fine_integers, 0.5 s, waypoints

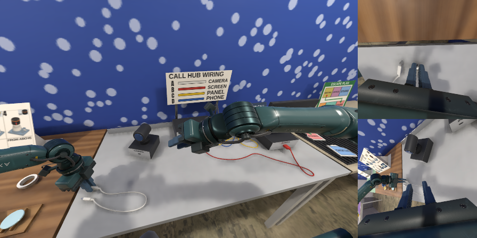R 395 -67 229, 47 57 -67, 16 -80 -57, 26. L 445 276 16, -2 -8 -100, 97 -26 0, 8. Base. Camera 117 -18 502, 83 -17 -53, -20 -98 0
39512,-6748,22937,-24095,-21,-6796,2573,44487,27551,1616,24472,18845,-1039,772,0,0,0

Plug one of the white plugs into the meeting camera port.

39616,-4441,22105,-24097,-24,-6792,2573,44936,24948,7957,24647,16427,-839,0,3,-16,0
